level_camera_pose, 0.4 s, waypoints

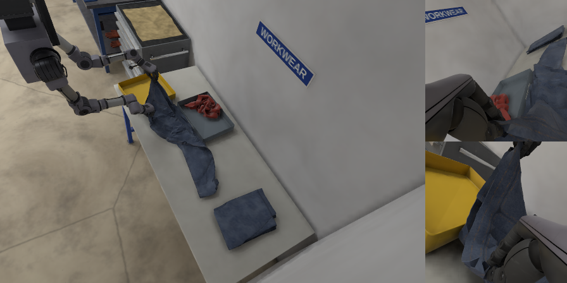R -239 1541 1277, 8 99 11, 55 -13 83, 0, tips 12 36 124, 21 49 125, 5 51 128, -11 47 122, -28 48 109. L -213 1388 1470, 35 93 -13, -86 37 34, 0, tips 11 -41 123, 21 -49 125, 5 -51 127, -11 -47 122, -28 -48 109. Base. Camera 2415, 13 81 57, 99 -16 0
R440885569508599511555487583000t500500500i500500500m500500500r500500500l500500500 L447847618535593487414537534000t500500500i500500500m500500500r500500500l500500500 B500500500

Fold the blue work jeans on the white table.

R442876564509599514552483584000t507537481i498480490m500484491 Lt509466482i498521489m500512493l500499501
